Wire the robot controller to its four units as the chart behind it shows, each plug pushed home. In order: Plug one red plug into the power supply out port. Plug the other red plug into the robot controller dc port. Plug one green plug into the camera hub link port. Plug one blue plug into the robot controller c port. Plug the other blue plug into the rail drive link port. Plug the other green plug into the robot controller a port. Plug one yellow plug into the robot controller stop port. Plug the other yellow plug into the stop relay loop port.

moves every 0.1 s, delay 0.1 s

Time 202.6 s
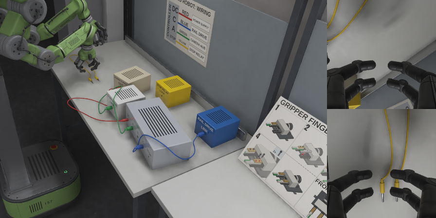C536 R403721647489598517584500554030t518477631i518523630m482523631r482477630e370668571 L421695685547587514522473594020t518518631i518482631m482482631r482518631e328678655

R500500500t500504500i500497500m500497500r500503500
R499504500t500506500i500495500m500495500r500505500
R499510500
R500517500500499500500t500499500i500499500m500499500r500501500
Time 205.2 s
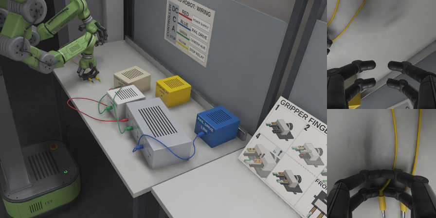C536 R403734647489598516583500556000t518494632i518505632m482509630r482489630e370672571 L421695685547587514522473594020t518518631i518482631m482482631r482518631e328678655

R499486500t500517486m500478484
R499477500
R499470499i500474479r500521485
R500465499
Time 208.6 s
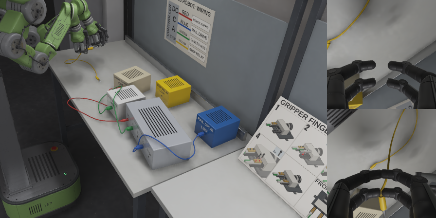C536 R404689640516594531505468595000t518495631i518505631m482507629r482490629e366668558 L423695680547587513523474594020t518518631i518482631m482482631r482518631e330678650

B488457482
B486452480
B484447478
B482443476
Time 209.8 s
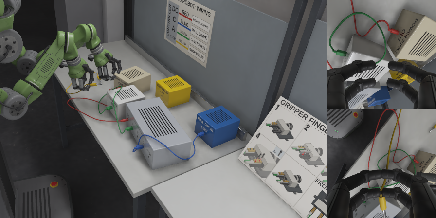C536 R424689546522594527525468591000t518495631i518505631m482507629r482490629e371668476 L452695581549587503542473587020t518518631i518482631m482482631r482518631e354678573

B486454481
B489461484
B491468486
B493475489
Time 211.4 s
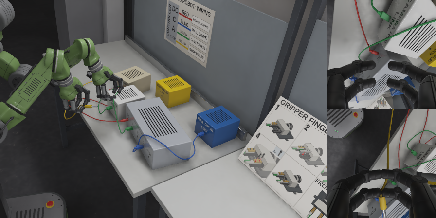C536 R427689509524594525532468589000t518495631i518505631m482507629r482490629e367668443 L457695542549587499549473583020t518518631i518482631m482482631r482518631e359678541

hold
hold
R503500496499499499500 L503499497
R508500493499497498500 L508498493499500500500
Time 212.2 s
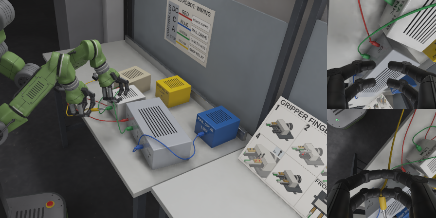C536 R438690501528593523518471594000t518495631i518505631m482507629r482490629e369670445 L468694534549587495548478585020t518518631i518482631m482482631r482518631e370675540

R541513468490486498500 L543498469493499500500
R540517468489486501500 L545500467492500500500
R538521470490486505500 L545504468491500500500
R536524472490487509500 L542506469490500501500
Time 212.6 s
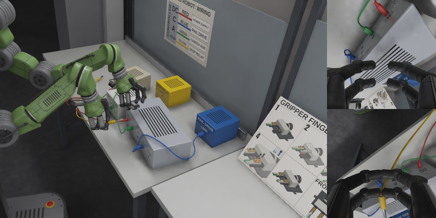C536 R456698487521597515497485599000t518495631i518505631m482507629r482490629e379671450 L488694520547587486548488587020t518518631i518482631m482482631r482518631e388669537

R533527474490487513500 L537506473491500501500
R531529476490488516500 L530507478493500500500
R529529478491489516500 L519513486495500499500
R527528480492489516500 L510519493497500499500
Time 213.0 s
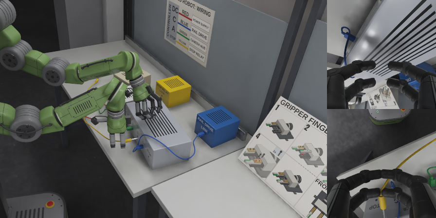C536 R469710477499600504482496598000t518495631i518505631m482507629r482490629e395668453 L502698510545586477548498588020t518518631i518482631m482482631r482518631e398663535

R520527485494492512500 L502520497
R512525490496495508500 L499517500
R504520495 L496514500
R500513499499499500500 L495514500
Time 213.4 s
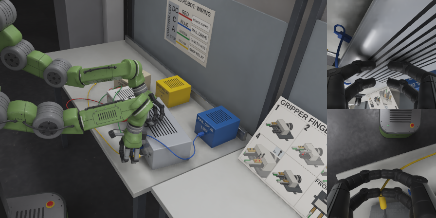C536 R476722471481598496472499596000t518495631i518505631m482507629r482490629e412665456 L504705509546585476548499588019t518518630i518482630m482482631r482518631e399665534

R499507501 L494518500
L494521500i500498502
L494521501500500502500i500497503
L494521501t500500503i500497504
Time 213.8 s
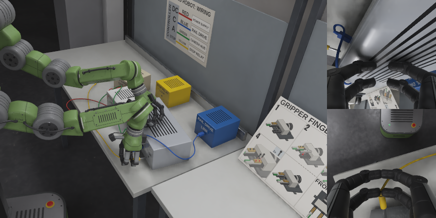C536 R476724471482598495472500596000t518495631i518505631m482507629r482490629e413667456 L504705509548584476548499588018t518518628i518484628m482482631r482518631e399665534

Lt501500504i500496505
hold
R500500500 Li500496506
Lt500500505i500495506
R501500500
R502500501 Li500494506
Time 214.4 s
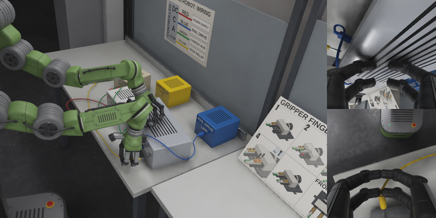C536 R476724471482598495472500596000t518495631i518505631m482507629r482490629e413667456 L504705509547585476548499588018t519517629i518484629m482482631r482518631e399665534

Lt500501505i500494506
Li500494506
Li500493506
Lt500502505i500493506
R500499500500500498500
R500497500501500495500 Lt500503505i500493507
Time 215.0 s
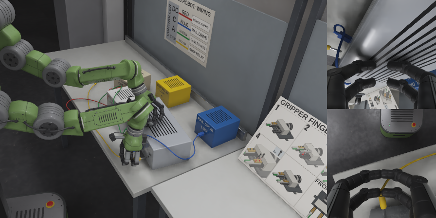C536 R477724471482598495472500596000t518495631i518505631m482507629r482490629e413667456 L504705509547585476547499588017t518517630i518483630m482482631r482518631e399665534

R500497501501501495500 Li500492507
R501498500501501497500
R502500500 Lt500504505
R503502501 Li500491507
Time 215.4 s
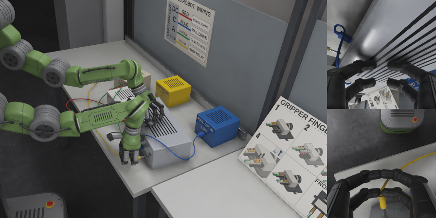C536 R477723471488599496473500596000t518495631i518505631m482507629r482490629e410669455 L504705509547585476547499588017t518517630i518484630m482482631r482518631e399665534

R504503501 Li500490507
R504503501
R503503501 Li500489507
R503502501 Lt500505505
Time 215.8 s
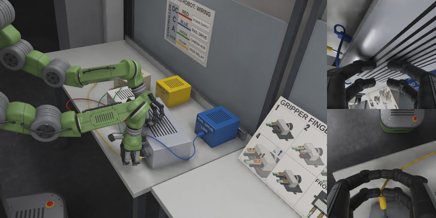C536 R478724472488599497473500596000t518495631i518505631m482507629r482490629e411669456 L504705509547585476547499588017t518517630i518484630m482482631r482518631e399665534

R504501501
R505501502 Li500488507
R505501502
Li500487507
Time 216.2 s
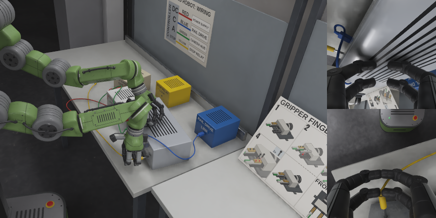C536 R479725472488599497473500596000t518495631i518505631m482507629r482490629e413668456 L504705509547585476547499588017t518517630i518484630m482482631r482518631e399665534

Lt501506505
Li500486507
hold
R502501501 Lt500506505
R504501502 Li500485507
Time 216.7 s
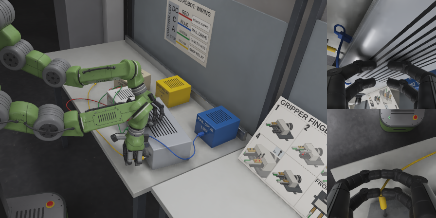C536 R480725472488599497473500596000t518495631i518505631m482507629r482490629e413668456 L504705509547585476548498588018t519517630i518484630m482482631r482518631e399665534

R506500503 Li500485508
R507500503 Li500484508
R508499504
R508499504 Li500483508
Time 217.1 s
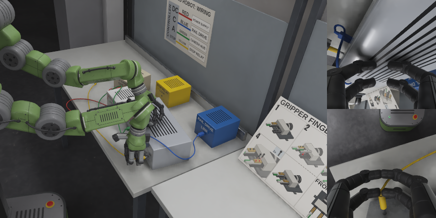C536 R482725473488599497473500596000t518495631i518505631m482507629r482490629e415668457 L504705509547585476548499588018t519517630i518484630m482482631r482518631e399665534

R508499504 Lt500507505
R510497505
R511496505 Li500482508
R511498505
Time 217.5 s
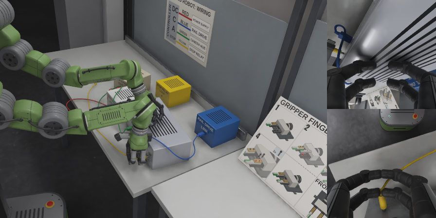C536 R484725474488599496473500596000t518495631i518505631m482507629r482490629e418666458 L503705509547585476548498588019t518519630i518484630m482482631r482518631e399665534

R510498505 Li500481508
R508498504 Lt500505505
Rr500522485
Lt500505504i500481508
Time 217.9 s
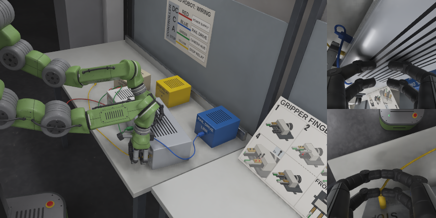C536 R485725475488599496473500596000t518495631i518505631m482507629r482490629e419666458 L503705509547585476548498588019t518518630i518483630m482482631r482518631e399665534

Li500481508
R504498502
R501500500 Li500480508
R499501499
R499501499
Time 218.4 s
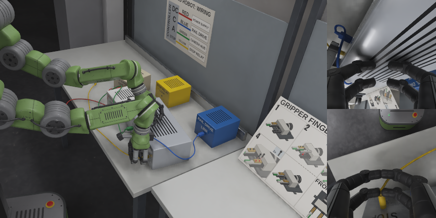C536 R485725475488599497473500596000t518495631i518505631m482507629r482490629e418666458 L503705509547585476548499588020t518518630i518482630m482482631r482518631e399665534

R499501500 Li500481509
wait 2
R500501500 Lt501506505i500481510
Rt500514489i500477482m500482487r500519487
Rt500504494i500490490m500492494r500510493 Lt501507505
Rt500492500i500506498m500505501r500498500
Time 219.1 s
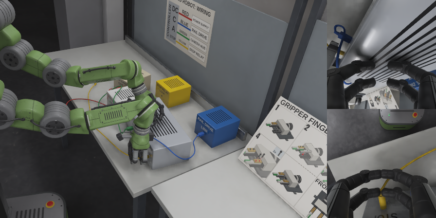C536 R485725475488599497473500596000t518495630i518505631m482507629r482490629e418666458 L504705509547585476548499588020t519517630i518481630m482482631r482518631e399665534

Rt500488501i500512499m500510502r500493501
R500500500t500490502m500510502r500492502 Li500482510
Rm500509502
Rt500499500i500503501m500503501r500498501 Lt500507505
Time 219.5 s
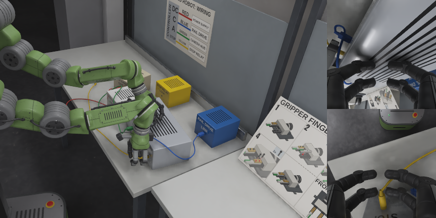C536 R485725475488599497473500596016t518484631i518515630m482517631r482483631e418666458 L503705509547585476548499588020t519518630i518482630m482482631r482518631e399665534

Li500482510
Rm500499500
hold
Lt500506504
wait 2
R501496500 L495517500i500482510
R501490500t500498500i500502500m500501500r500499500 L495510500
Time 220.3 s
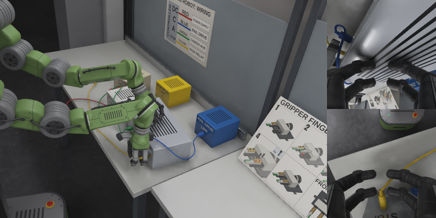C536 R485725475488599497473500596017t518484631i518516631m482517631r482483631e418666458 L503705509547585476548499588020t519518630i518482630m482482631r482518631e399665534

R500483500501500496500 L495497500
R499475500502500491500 L495482500t500507503i500479508m500497500r500503500
R498470500504500484500 L495470501499499499500t500503499i500481503m500495500r500505500
R497467500506500478500 L493465505499497499500t500500497i500501496
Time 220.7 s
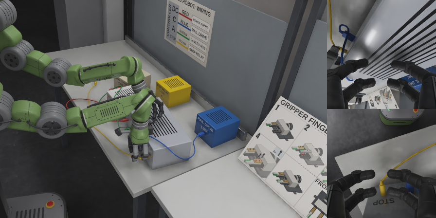C536 R486717475498600499473500596020t518482631i518518631m482518631r482482631e414666457 L503700509545586476547500588044t519525634i518465639m482481631r482519631e399664534

R497466500506500475500 L486476514499492502500t500497497i500512493
R499467500506500475500 L480488523498488503500i500514493
R501471501505500478500 L475495532498484503500i500509495
R501477501504500483500 L472498537498481504500
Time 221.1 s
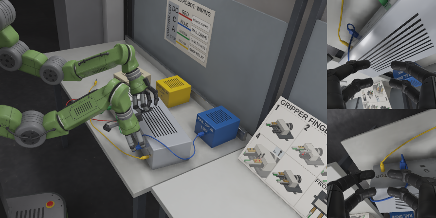C536 R486702475534594509473501596020t518482631i518518631m482518631r482482631e398673453 L496690516547586480535503594033t519523631i518474632m482477631r482523631e396663536

R501485501503499488500 L470499539497480504500i500502499
R500491500502500493500 L469498539497480503500
R499496500501500497500 L469498539497479503500e476508509
L469498539497479503500e479508508
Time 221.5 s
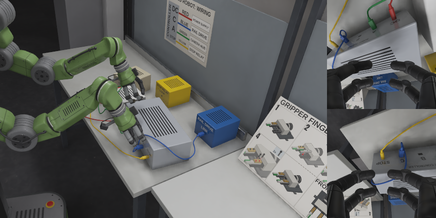C536 R487695475548587512473501596020t518482631i518518631m482518631r482482631e391677451 L483689533548587490505508600030t519523631i518477630m482477631r482523631e384667540

L470498540497479502500
L470498540497479502500
L470498539496479502500
L470498539494479503500
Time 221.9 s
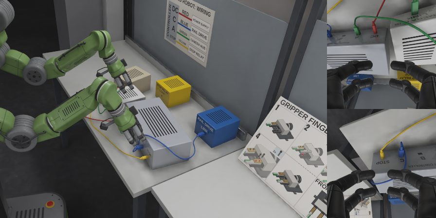C536 R487695475548587513473501596020t518482631i518518631m482518631r482482631e391677451 L470688551547588500474514595030t519523631i518477630m482477631r482523631e374670544

L470499540493480504500
L470499540493480504500
L471499540492480505500
L471499540490480506500
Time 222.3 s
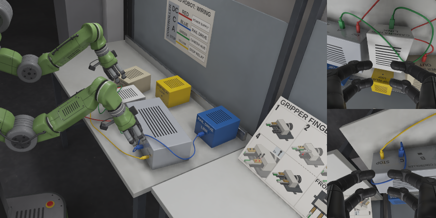C536 R487695475548587513473501596020t518482631i518518631m482518631r482482631e391677451 L455687570541591504442523578030t519523631i518477630m482477631r482523631e365668547

L471500539489480507500
L471500539489480508500
L472500539489480510500
L472500539489481511500e508484518
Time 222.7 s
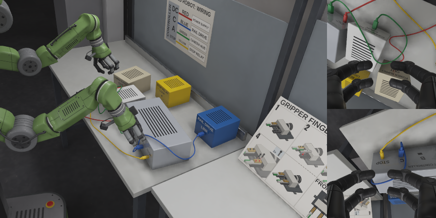C536 R487695475548587513473501596020t518482631i518518631m482518631r482482631e391677451 L444688585531595499422526556030t519523631i518477630m482477631r482523631e363663551

Re500500500 L473500539489481511500e509486520
Re501502500 L473500539490480511500e509484522
L473500539491480511500
L473500539492481512500
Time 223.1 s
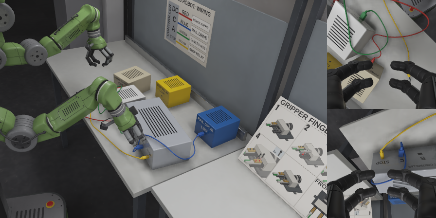C536 R487696475548587513473501596020t518482631i518518631m482518631r482482631e391677451 L431688602517598490405519526030t519523631i518477630m482477631r482523631e367656560

L474503538493482512500
L477509535494483511500
L482523526496487509500
L489535516498492506500
